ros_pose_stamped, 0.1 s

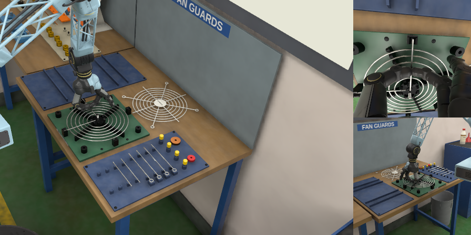R 605 119 39, 9 -2 -100, 99 -11 10, 0, tips 0 -12 158, 30 95 176, 0 7 160, -30 95 176. Camera -143 -1101 1164, 57 53 -63, 74 -67 11
pose: {position: {x: 0.6049, y: 0.1188, z: 0.0389}, orientation: {x: 0.745, y: 0.666, z: 0.029, w: 0.039}}
gripper: {position: 0.0000}
thumb: {thumb_x: 0.0000, thumb_y: -0.0116, thumb_z: 0.1580}
index: {index_x: 0.0303, index_y: 0.0948, index_z: 0.1759}
middle: {middle_x: 0.0000, middle_y: 0.0067, middle_z: 0.1604}
ring: {ring_x: -0.0303, ring_y: 0.0949, ring_z: 0.1763}

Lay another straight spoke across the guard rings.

pose: {position: {x: 0.6046, y: 0.1193, z: 0.0345}, orientation: {x: 0.745, y: 0.666, z: 0.029, w: 0.040}}
thumb: {thumb_x: 0.0000, thumb_y: 0.0013, thumb_z: 0.1489}
index: {index_x: 0.0303, index_y: 0.0941, index_z: 0.1764}
middle: {middle_x: 0.0000, middle_y: -0.0154, middle_z: 0.1443}
ring: {ring_x: -0.0303, ring_y: 0.0958, ring_z: 0.1762}
